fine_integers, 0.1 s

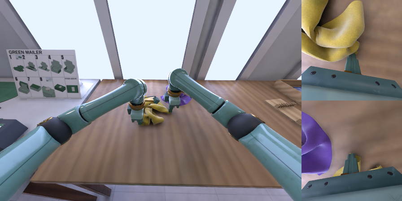R 621 -113 13, 1 2 -100, -100 1 -1, 0. L 536 55 14, 1 -2 -100, -100 0 -1, 0. Base. Head 0 42. Camera 219 0 447, 74 0 -67, 0 -100 0
62104,-11293,1339,-21947,22188,132,0,53564,5518,1375,22074,-22180,326,0,0,0,0,4,7325

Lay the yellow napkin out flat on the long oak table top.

60948,-12451,1072,-21984,22216,175,0,52778,6456,1015,22058,-22179,164,0,-1,3,1,22,7326
